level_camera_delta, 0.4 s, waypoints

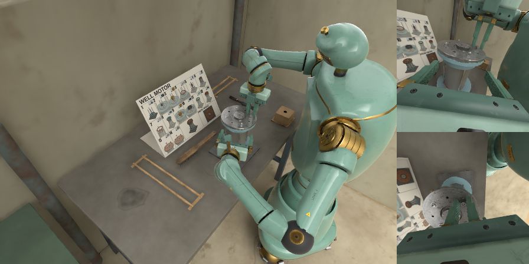R 216 714 839, 0 100 0, 84 0 -54, 17. L 146 753 738, 27 14 95, 96 0 -27, 108. Base. Camera 952, -1 70 71, 100 1 0

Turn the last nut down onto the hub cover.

R499499498500479500500 L500500500 B500500500
